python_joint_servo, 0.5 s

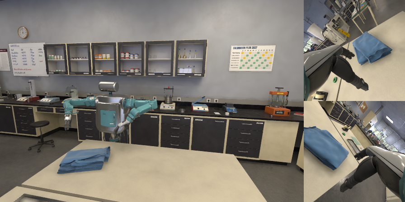R joints 69 79 -69 131 63 -45 28, 439 -248 257, 16 10 -98, 84 51 19, 96, tips 15 -11 123, 21 104 125, 4 106 126. L joints 123 77 -123 105 -59 50 137, 449 327 264, 4 -5 -100, -53 85 -6, 96, tips 15 11 123, 21 -104 125, 4 -106 125. Torso joints 358. Base. Camera 1535 863 778, -96 -23 -18, -24 97 1
right.servo_j([1.208, 1.387, -1.196, 2.291, 1.108, -0.793, 0.489])
right.gripper.move(0.096)
right.move_thumb(0.015, -0.011, 0.123)
right.move_index(0.021, 0.104, 0.125)
right.move_middle(0.004, 0.106, 0.126)
left.servo_j([2.144, 1.349, -2.148, 1.840, -1.035, 0.870, 2.386])
left.gripper.move(0.096)
left.move_thumb(0.015, 0.011, 0.123)
left.move_index(0.021, -0.104, 0.125)
left.move_middle(0.004, -0.106, 0.125)
torso.move(0.358)
base.move(0.000, 0.000, 0.000)

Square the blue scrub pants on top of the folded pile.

right.servo_j([1.241, 1.430, -1.162, 2.306, 1.187, -0.821, 0.461])
right.move_thumb(0.015, -0.013, 0.123)
right.move_index(0.021, 0.106, 0.125)
left.servo_j([2.204, 1.498, -2.127, 1.942, -1.123, 0.932, 2.489])
left.move_thumb(0.015, 0.013, 0.123)
left.move_index(0.021, -0.106, 0.125)
